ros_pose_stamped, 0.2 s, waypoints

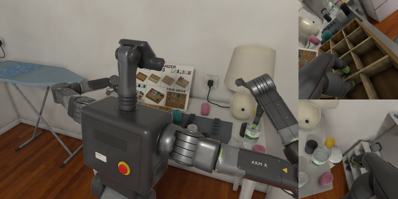R 410 -414 233, 0 0 -100, 86 -50 0, 96, tips 15 -12 123, 21 106 124, 4 106 125, -13 107 122, -28 104 102. L 448 299 46, 0 -5 -100, -19 98 -5, 0, tips 15 -39 124, 23 -54 125, 7 -55 125, -10 -43 56, -22 -42 51. Camera -417 -391 738, 74 47 -48, 52 -85 -4
right_pose: {position: {x: 0.4095, y: -0.4142, z: 0.2331}, orientation: {x: -0.867, y: -0.498, z: 0.001, w: 0.002}}
right_gripper: {position: 0.0960}
right_thumb: {thumb_x: 0.0150, thumb_y: -0.0120, thumb_z: 0.1231}
right_index: {index_x: 0.0211, index_y: 0.1056, index_z: 0.1242}
right_middle: {middle_x: 0.0040, middle_y: 0.1062, middle_z: 0.1253}
right_ring: {ring_x: -0.0125, ring_y: 0.1067, ring_z: 0.1216}
right_little: {little_x: -0.0281, little_y: 0.1044, little_z: 0.1022}
left_pose: {position: {x: 0.4479, y: 0.2988, z: 0.0462}, orientation: {x: 0.095, y: -0.995, z: 0.024, w: 0.003}}
left_gripper: {position: 0.0000}
left_thumb: {thumb_x: 0.0151, thumb_y: -0.0393, thumb_z: 0.1240}
left_index: {index_x: 0.0232, index_y: -0.0537, index_z: 0.1249}
left_middle: {middle_x: 0.0067, middle_y: -0.0549, middle_z: 0.1254}
left_ring: {ring_x: -0.0102, ring_y: -0.0428, ring_z: 0.0558}
left_little: {little_x: -0.0217, little_y: -0.0418, little_z: 0.0510}

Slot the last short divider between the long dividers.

right_pose: {position: {x: 0.4098, y: -0.4146, z: 0.2328}, orientation: {x: -0.867, y: -0.498, z: -0.003, w: 0.001}}
right_thumb: {thumb_x: 0.0149, thumb_y: -0.0119, thumb_z: 0.1231}
left_pose: {position: {x: 0.4479, y: 0.2988, z: 0.0457}, orientation: {x: 0.096, y: -0.995, z: 0.024, w: 0.004}}
left_gripper: {position: 0.0006}
left_thumb: {thumb_x: 0.0161, thumb_y: -0.0433, thumb_z: 0.1230}
left_index: {index_x: 0.0232, index_y: -0.0516, index_z: 0.1239}
left_middle: {middle_x: 0.0067, middle_y: -0.0529, middle_z: 0.1244}
left_ring: {ring_x: -0.0097, ring_y: -0.0415, ring_z: 0.0570}
left_little: {little_x: -0.0210, little_y: -0.0409, little_z: 0.0517}
